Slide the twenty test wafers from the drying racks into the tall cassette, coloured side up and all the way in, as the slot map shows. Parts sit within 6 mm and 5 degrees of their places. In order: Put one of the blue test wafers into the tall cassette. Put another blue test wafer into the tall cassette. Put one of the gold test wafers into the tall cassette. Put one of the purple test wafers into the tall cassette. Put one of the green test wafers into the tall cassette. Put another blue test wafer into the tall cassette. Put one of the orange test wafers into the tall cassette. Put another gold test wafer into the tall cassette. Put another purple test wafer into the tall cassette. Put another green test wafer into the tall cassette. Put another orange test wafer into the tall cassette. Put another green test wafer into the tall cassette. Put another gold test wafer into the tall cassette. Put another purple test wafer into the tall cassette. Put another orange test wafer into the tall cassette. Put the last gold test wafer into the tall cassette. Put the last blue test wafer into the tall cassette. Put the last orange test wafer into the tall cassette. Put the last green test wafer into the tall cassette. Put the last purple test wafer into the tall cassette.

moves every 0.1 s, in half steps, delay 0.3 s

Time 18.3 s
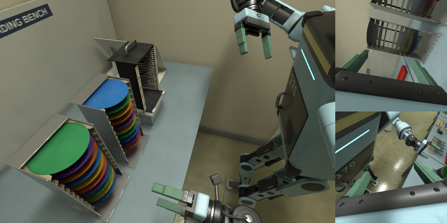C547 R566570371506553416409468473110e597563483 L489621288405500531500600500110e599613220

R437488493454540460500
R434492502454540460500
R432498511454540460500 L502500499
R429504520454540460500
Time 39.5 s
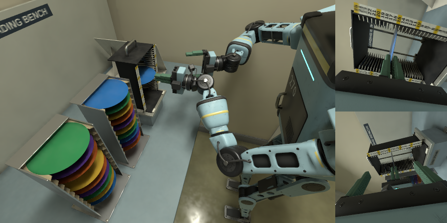C547 R517611426400500493500600500110e617602492 L482611407405500531500600500006e554639320

L517498493500500500510
L532500482e506512479
L540502467
L529506440
L509510415
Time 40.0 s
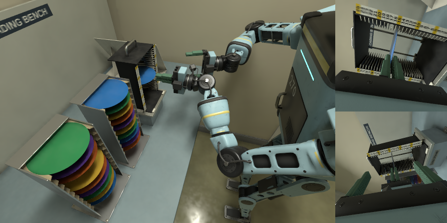C547 R517611426400500493500600500110e617602492 L484610406405500531500600500007e554640320

L488520403
L478528404
L474536412
L474542418e509502409
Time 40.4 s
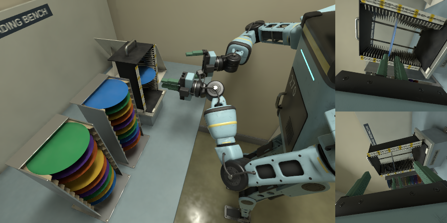C547 R517611426400500493500600500110e617602492 L490612391405500531500600500016e557646303

L472548419
L469550415
L471552415
L473552414
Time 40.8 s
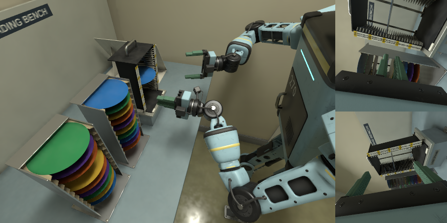C547 R517611426400500493500600500110e617602492 L484620372405500531500600500016e559647284

L476556415
L476560415
L472558417e525484440
L469552415
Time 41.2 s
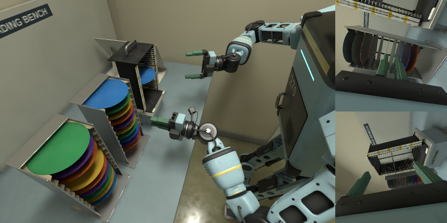C547 R517611426400500493500600500110e617602492 L478632354405500531500600500016e565645267

L469546409
L473546406
L474540410
L471536415
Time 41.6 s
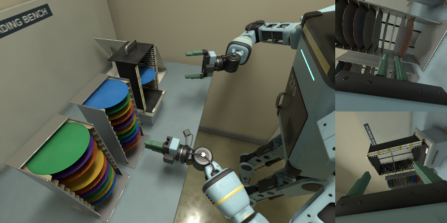C547 R517611426400500493500600500110e617602492 L472644335405500531500600500016e571642255

L467526414e512486473
L460516414
L449506424
L442502441
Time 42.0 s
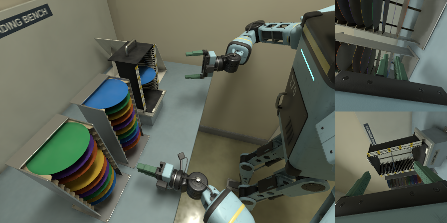C547 R517611426400500493500600500110e617602492 L466652316405500531500600500016e576639248

L441500472
L448502500
L454504512
L457504516
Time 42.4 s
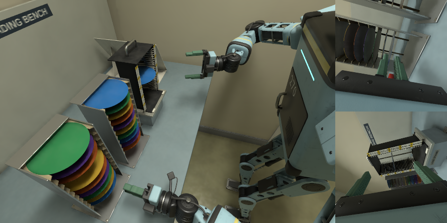C547 R517611426400500493500600501110e617602492 L456653302405500531500600500016e575639248

L466502513
L479502507
L490502501
hold
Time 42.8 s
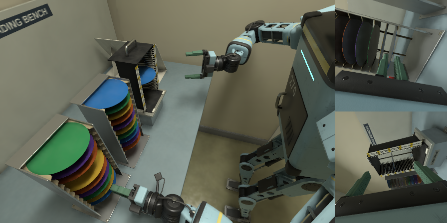C547 R517611426400500493500600500110e617602492 L445654304405500531500600500016e567641258

hold
hold
L501500502500500500484
hold
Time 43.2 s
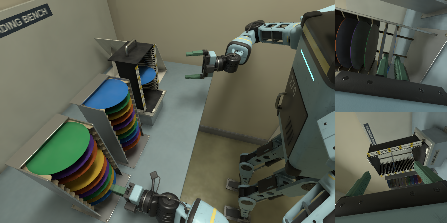C547 R517611426400500493500600500110e617602492 L443654304405500531500600500016e566642259

L500500500
hold
L503502497
L509498495
L522498491
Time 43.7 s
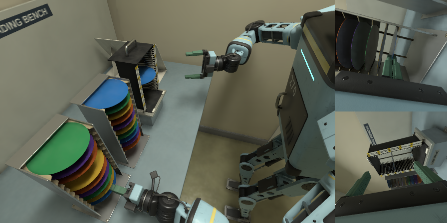C547 R517611426400500493500600500110e617602492 L443654304405500531500600500000e566642259

L536498489
L548498485
L551496482
L553498481e538486454
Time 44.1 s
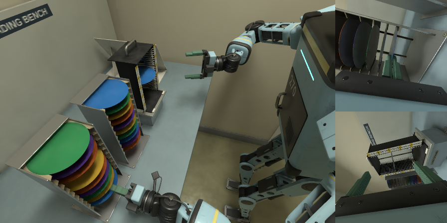C547 R517611426400500493500600500110e617602492 L446653303405500531500600500000e569641255

L557500480
L564502478
L571500478
L574500483
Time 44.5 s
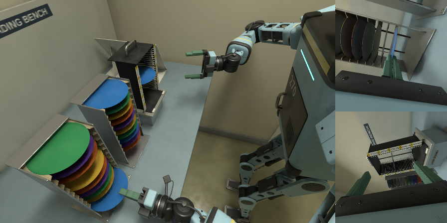C547 R517611426400500493500600500110e617602492 L458653299405500531500600500000e578638245

L578500494e552480465
L576500514
L566498538
L555496562
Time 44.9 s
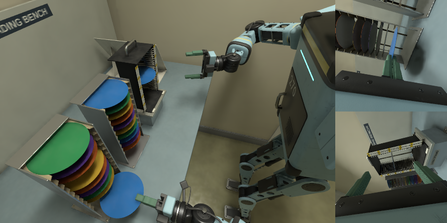C547 R517611426400500493500600500110e617602492 L473654295405500531500600500000e590634236

L545490584
L538488595
L534488596e488536542
L532488595
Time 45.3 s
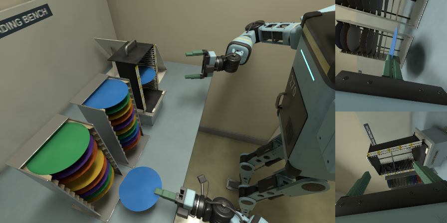C547 R517611426400500493500600500110e617602492 L487653305405500531500600500000e594637238

L528486596
L529484600
L532482601
L532480601
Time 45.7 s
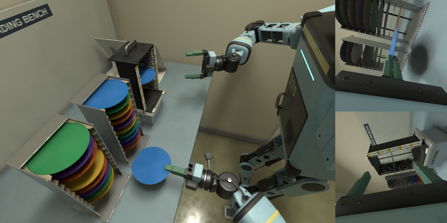C547 R517611426400500493500600500110e617602492 L494651323405500530500600500000e592643245

L532478601e488534581
L532480601
L531482597
L531484597
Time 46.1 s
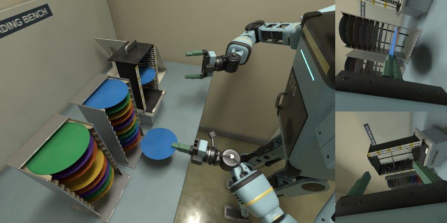C547 R517611426400500493500600500110e617602492 L501646347405500530500600500000e590654266

L529484598
L528490596
L528494596e500506586
L521498594
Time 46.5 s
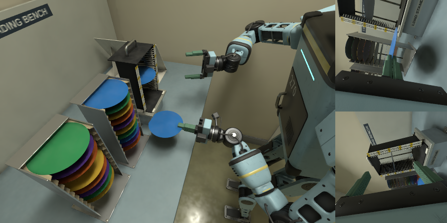C547 R517611426400500493500600500110e617602492 L508642369405500530500600500000e591660286

L504498587
L481500573
L454502554
L441502538
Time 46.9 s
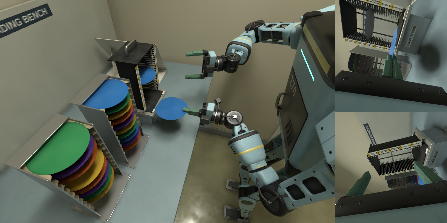C547 R517611426400500493500600500110e617602492 L512641389405500530500600500000e590660304

L443500526
L455498516
L471498509
L484500503
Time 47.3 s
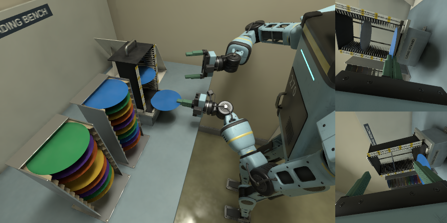C547 R517611426400500493500600500110e617602492 L503641400405500530500600500000e583656314

L494500500
hold
hold
L496500501
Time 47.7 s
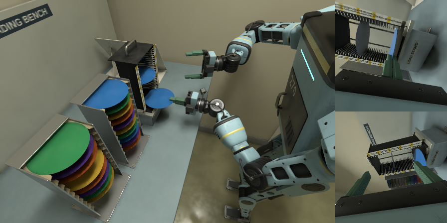C547 R517611426400500493500600500110e617602492 L497641402405500531500600500000e580655316

L493502504
L483502507
L473502508
L466502511
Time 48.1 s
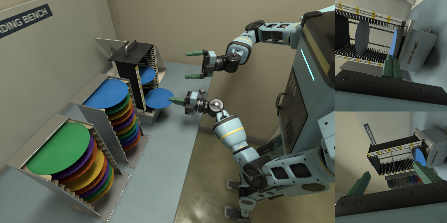C547 R517611426400500493500600500110e617602492 L496641402405500531500600500000e579655316

L464502511
L463500509
L465498509
L466500511
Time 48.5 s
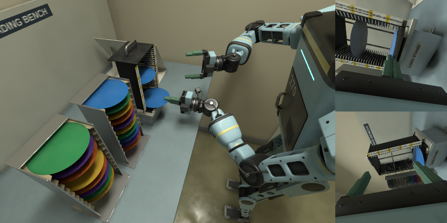C547 R517611426400500493500600500110e617602492 L491641404405500531500600500000e577653318

L464502513
L466502513
L472502511
L482502508
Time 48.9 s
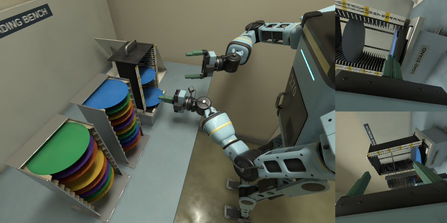C547 R517611426400500493500600500110e617602492 L482642407405500531500600500000e570649323

L489502506
hold
hold
hold
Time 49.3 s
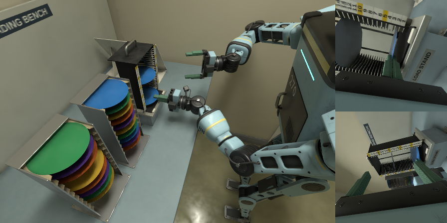C547 R517611426400500493500600500110e617602492 L477642409405500531500600500000e568647325

L500500500500500500514
L500500500500500500508
hold
hold
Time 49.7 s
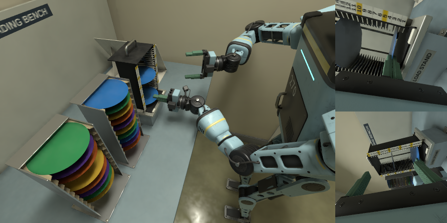C547 R517611426400500493500600500110e617602492 L477642409405500531500600500006e568647325

L501500497
L507500496
L515500493
L525498492
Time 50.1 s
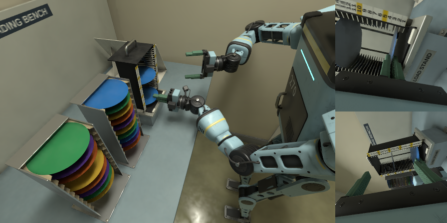C547 R517611426400500493500600500110e617602492 L477642409405500531500600500006e568647325

L525500494e510512484
L520500496
L509500495
L504498499
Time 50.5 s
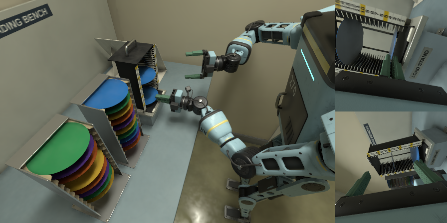C547 R517611426400500493500600500110e617602492 L481642408405500531500600500006e570648323

hold
hold
hold
L508500498
L517500493500500500510
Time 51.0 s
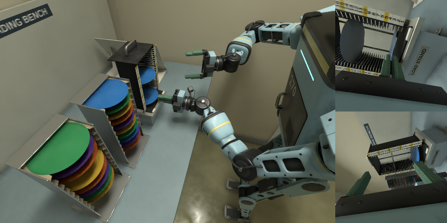C547 R517611426400500493500600500110e617602492 L483642407405500531500600500006e570650322

L532502482
L542500466
L533498437
L512498412
L488502401
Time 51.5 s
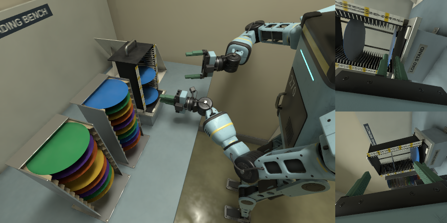C547 R517611426400500493500600500110e617602492 L488642404405500531500600500016e575653317

L473506401
L467506401e491498413
L468504403
L467504401
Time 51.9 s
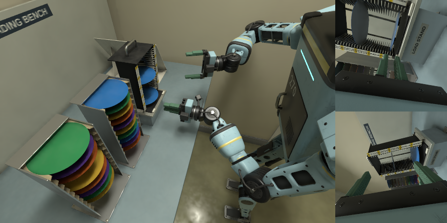C547 R517611426400500493500600500110e617602492 L490642388405500531500600500016e577656304

L466506399
L467506401
L469510403
L469510403e501476422
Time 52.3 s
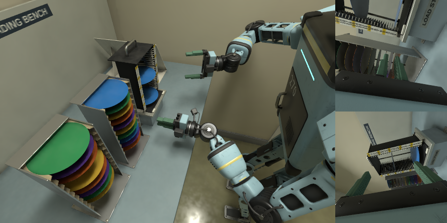C547 R517611426400500493500600500110e617602492 L482643364405500531500600500016e576655281

L468506403
L466504406
L466504406
L468504405
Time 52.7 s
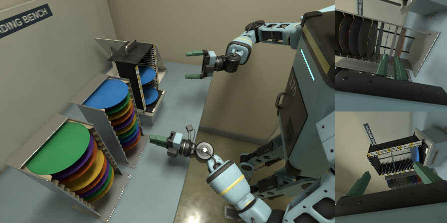C547 R517611426400500493500600500110e617602492 L475645343405500531500600500016e576650265

L469504403
L466506399
L463506403
L456504420
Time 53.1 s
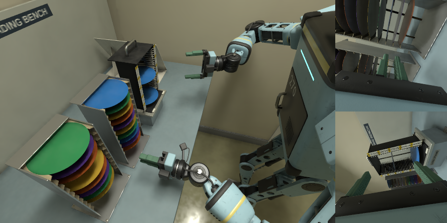C547 R517611426400500493500600500110e617602492 L468646323405500531500600500016e578644253

L450500440
L445498473
L445500498
L447500510
